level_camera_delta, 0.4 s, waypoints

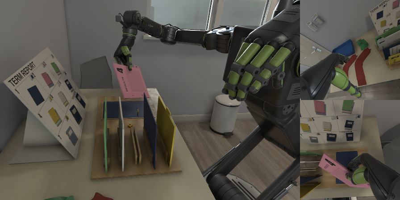R -79 270 879, 43 74 -53, -79 59 18, 0, tips 15 39 124, 24 54 125, 7 54 125, -10 42 56, -22 42 51. L 197 124 348, 0 100 0, 92 0 39, 96, tips 15 12 123, 21 -106 124, 4 -106 125, -13 -107 122, -28 -104 102. Base. Camera 466, 3 43 90, 100 -6 0

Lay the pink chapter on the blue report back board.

R493537531468538454500t502516494i498493497m498491495r500500500l501500500 L500500500500500500500 B500500500
